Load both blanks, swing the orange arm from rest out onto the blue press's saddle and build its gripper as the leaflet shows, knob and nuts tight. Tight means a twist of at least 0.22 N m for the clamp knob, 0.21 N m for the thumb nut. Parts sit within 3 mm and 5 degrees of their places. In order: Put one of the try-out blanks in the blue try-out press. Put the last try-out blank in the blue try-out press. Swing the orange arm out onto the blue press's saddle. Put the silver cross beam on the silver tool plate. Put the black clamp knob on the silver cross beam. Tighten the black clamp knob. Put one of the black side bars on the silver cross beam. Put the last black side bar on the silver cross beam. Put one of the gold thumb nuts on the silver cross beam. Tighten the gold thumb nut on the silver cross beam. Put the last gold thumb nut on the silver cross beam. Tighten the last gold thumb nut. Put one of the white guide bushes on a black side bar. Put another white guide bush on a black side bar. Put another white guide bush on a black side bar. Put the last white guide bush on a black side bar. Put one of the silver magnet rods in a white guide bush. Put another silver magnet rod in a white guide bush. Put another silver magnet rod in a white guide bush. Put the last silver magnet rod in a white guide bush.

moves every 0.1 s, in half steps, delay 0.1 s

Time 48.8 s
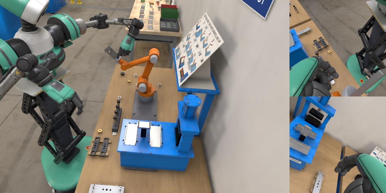C540 R435639388500600500597500474066t515506625i523587626m506587625r490540566l479539559e348643372 L470658541465589530526479594041t515492624i515415625m506456574r490460566l478461560e432626599

hold
L500498500500500500500
L500502500
L492520509
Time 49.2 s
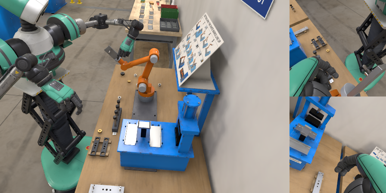C540 R434639388500600500597500474066t515506625i523587626m506587625r490540566l479539559e348643372 L470659541466589531528478593041t515492624i515415625m506456574r490460566l478461560e432626599

L482540516
L480542517498498501500
L482536516
L490520510
